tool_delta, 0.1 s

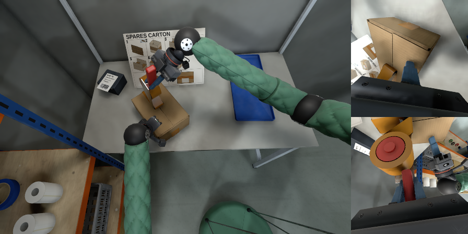R -130 534 412, -70 65 -29, 55 23 -80, 22. L -138 726 319, 15 82 55, -73 47 -50, 0. Base. Camera 845, -5 90 44, 100 6 0

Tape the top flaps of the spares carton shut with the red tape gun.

R497541498506500492479 L502504505498500500500 B500500500
